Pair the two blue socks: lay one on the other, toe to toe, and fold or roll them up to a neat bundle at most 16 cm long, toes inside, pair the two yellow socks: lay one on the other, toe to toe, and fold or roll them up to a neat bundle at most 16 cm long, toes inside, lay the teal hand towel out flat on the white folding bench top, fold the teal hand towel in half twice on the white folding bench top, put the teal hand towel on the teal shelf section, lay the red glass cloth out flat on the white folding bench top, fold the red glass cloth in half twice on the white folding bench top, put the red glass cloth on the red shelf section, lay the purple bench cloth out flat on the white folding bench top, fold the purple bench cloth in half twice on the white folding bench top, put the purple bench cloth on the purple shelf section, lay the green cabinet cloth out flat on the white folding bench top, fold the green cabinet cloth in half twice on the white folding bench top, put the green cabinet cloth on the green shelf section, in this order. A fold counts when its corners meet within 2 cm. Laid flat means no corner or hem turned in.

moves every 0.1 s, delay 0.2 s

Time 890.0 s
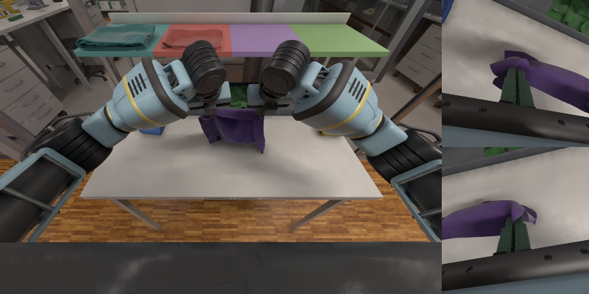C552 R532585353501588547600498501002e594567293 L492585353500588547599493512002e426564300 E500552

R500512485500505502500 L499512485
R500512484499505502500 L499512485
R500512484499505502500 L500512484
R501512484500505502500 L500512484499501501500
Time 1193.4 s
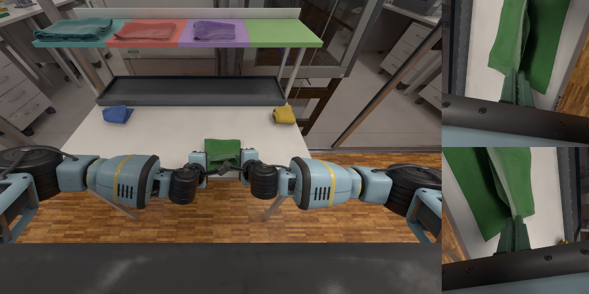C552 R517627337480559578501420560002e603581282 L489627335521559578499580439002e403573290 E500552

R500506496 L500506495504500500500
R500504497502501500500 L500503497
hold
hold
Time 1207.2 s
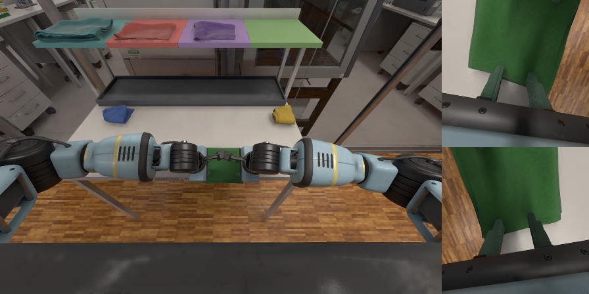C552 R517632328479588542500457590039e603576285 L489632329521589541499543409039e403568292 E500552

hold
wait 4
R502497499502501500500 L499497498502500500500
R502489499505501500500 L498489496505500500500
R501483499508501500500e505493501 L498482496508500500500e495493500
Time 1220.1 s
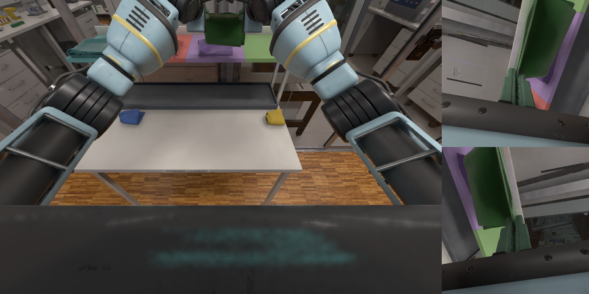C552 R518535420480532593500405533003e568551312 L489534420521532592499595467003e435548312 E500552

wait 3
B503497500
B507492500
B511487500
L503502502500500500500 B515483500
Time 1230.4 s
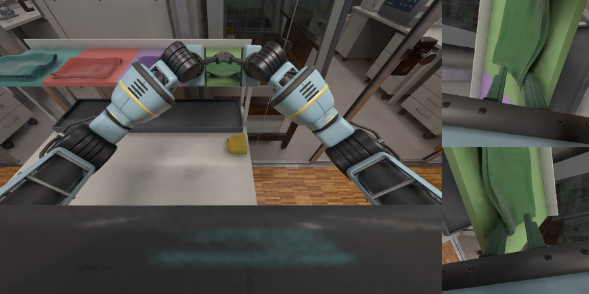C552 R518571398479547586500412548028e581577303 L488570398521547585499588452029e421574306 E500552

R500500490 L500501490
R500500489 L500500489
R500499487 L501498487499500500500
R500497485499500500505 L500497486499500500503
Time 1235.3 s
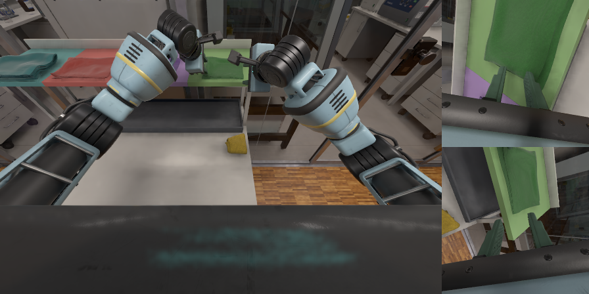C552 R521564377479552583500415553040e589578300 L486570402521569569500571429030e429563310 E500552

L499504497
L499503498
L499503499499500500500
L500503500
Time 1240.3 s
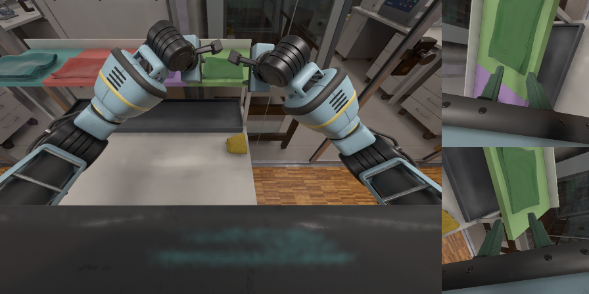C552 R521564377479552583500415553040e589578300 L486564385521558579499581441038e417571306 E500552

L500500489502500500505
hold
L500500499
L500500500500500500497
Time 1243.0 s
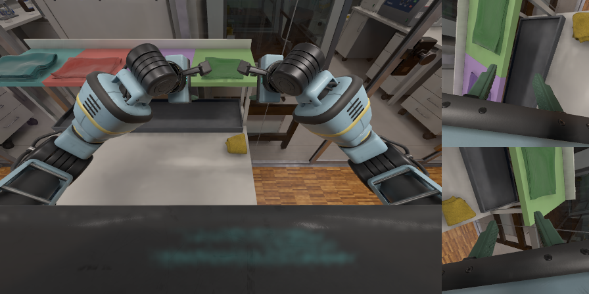C552 R527571367480561577500422562059e595581296 L478571367520561576499578438060e406578299 E500552

R516522485495500500507 L480522485495500500507
R518526485495501500500 L480525485495500500500
R520529484494501499508 L479528485495499501508
R521531484494500499500 L478531485494499501500
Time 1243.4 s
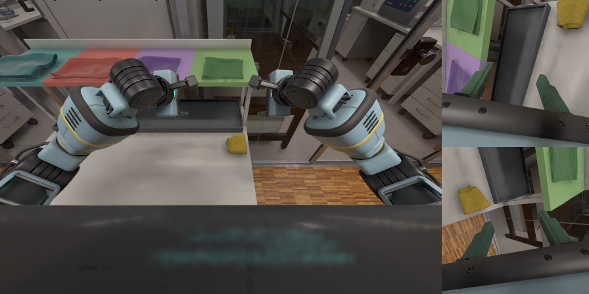C552 R534579359480568571500428569074e602585290 L470579359520568571500572431075e398581293 E500552

R522532485495500499507 L478532485494499501507
R521531486496501499500 L478532486495499501500
R520529487496501499508 L480530487496500501508
R517525489496501499500 L482526490497500501500
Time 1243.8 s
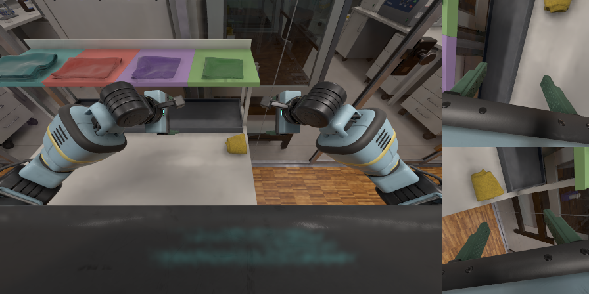C552 R543592353481573566500433574089e611589280 L461592353519573565500567425090e389585283 E500552

R515522491497501499507 L485522491497499500507
R511516494498500500500 L489516494497499500500
R507511496498500500500 L493511496
hold
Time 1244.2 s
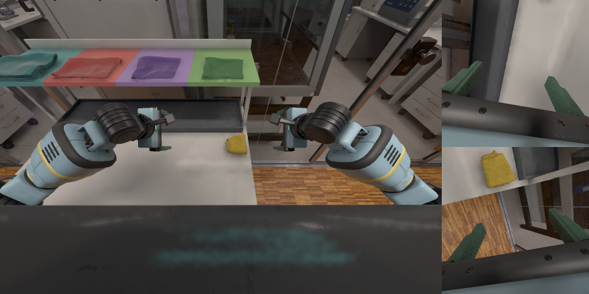C552 R550604348484577562500437578104e617591272 L453604348518577562500563422105e382587275 E500552

L499502499
R500500500
hold
hold
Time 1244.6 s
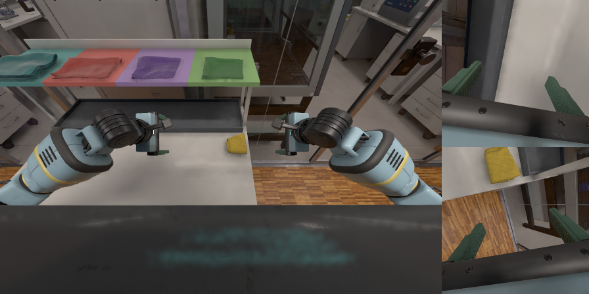C552 R552606347484578561500439579104e619591269 L451606347517578561500562421105e380587272 E500552

B498503500
B496506500
B493511500
B490515500
B487519500
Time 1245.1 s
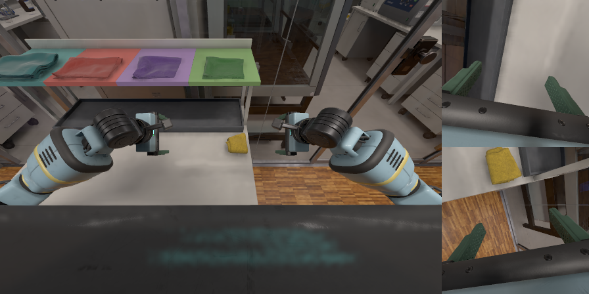C552 R552607347483578561500439579104e619591270 L451606347517578561500562421105e380587272 E500552

B485523500
B483526500
R499500500 L499500500 B481529500
B479532500
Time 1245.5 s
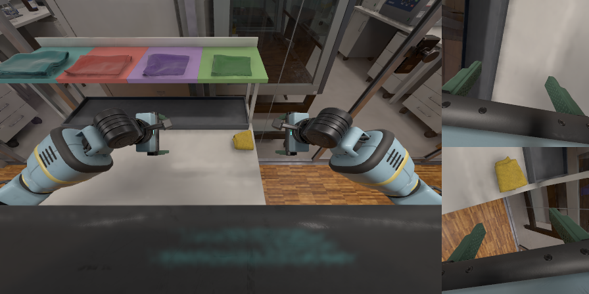C552 R552606347483578561500439579104e620591270 L451606347517578561500562421105e381587273 E500552

B478535500
B477536500
B476537500
B475538500
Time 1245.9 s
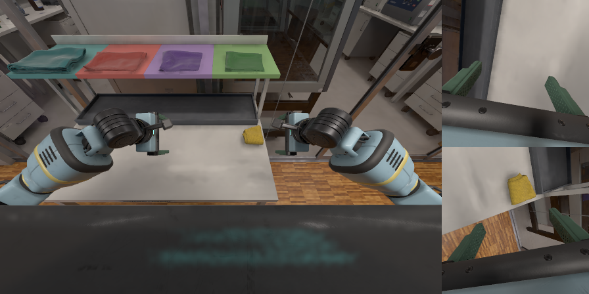C552 R552606347483578561500439579104e621591271 L451606347517578561500562421105e382587274 E500552

B475538499
B475538499
B476537500
B477536500
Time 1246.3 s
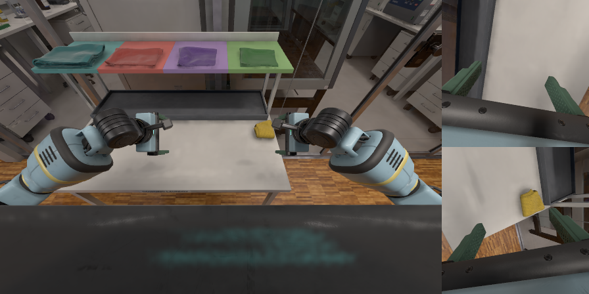C552 R552606347484578561500439579104e621591271 L451606347517578561500562421105e382587274 E500552

B478534500
B479531500
B481528500
B483526500
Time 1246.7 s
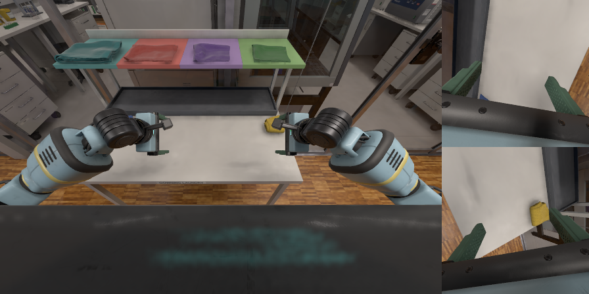C552 R552606347484578561500439579104e621591271 L451606347517578561500562421105e382587274 E500552

B486523500
B488519500
B491514500
B493510500
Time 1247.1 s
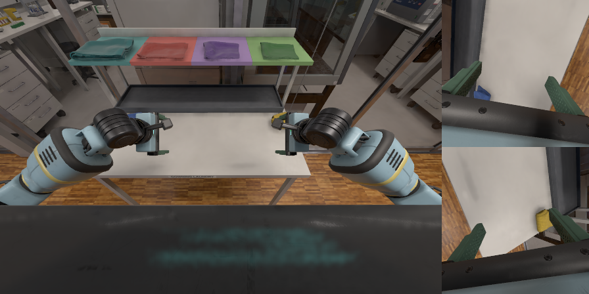C552 R552606347484578561500439579104e620591270 L451606347517577561500562421105e382587273 E500552

B496506500
hold
hold
hold
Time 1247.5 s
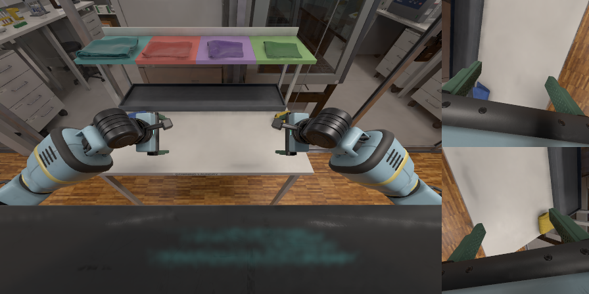C552 R552606347484578561500439579104e619591270 L451606347517577561500562421105e380587273 E500552

hold
hold
E501500
E515487
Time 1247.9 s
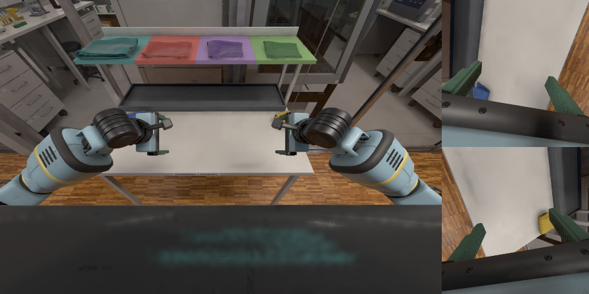C552 R552606347483578561500439579104e619591270 L451606347517578561500562421105e380587272 E500552

E542462
E575431
E601408
E609401
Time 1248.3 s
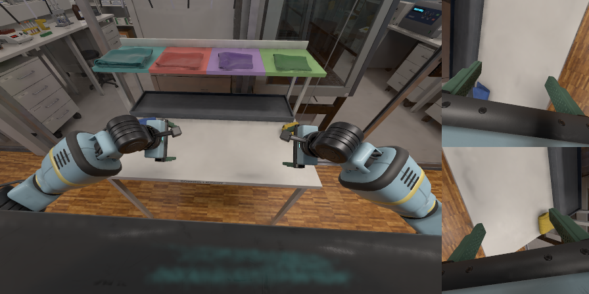C547 R563608340489578562508439579104e622593257 L462608350523578559493562422105e385589282 E505547

E595413
E564441
hold
hold
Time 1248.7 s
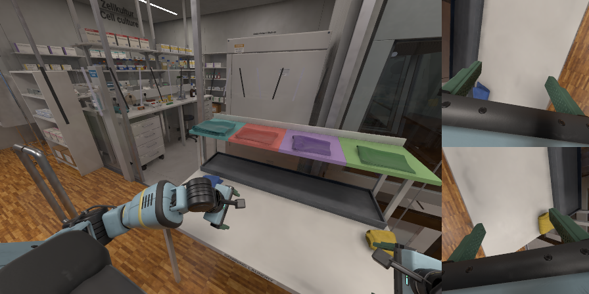C525 R603617301516578561540439568104e623601201 L516617352545578544460562432105e417598323 E530524

hold
hold
hold
hold
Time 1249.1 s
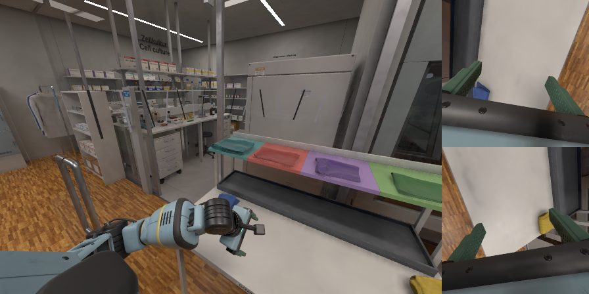C521 R609619293521578559545439565104e620603191 L526619350548578540456562435105e425600328 E534520

hold
hold
hold
hold
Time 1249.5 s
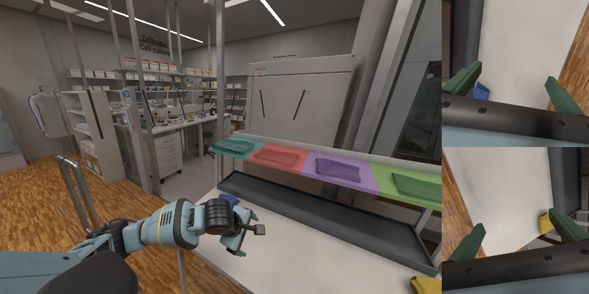C521 R609619293521578559545439565104e620603191 L526619350548578540456562435105e425600328 E534520

hold
hold
hold
hold
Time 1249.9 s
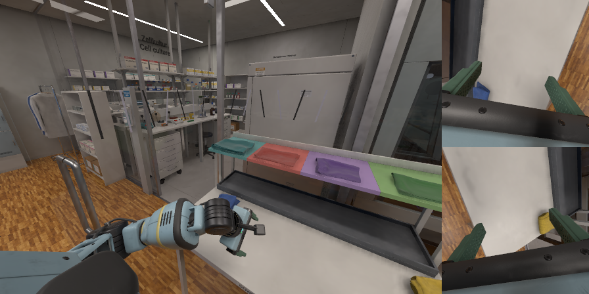C521 R609619293521578559545439565104e620603191 L526619350548578540456562435105e425600328 E534520

done
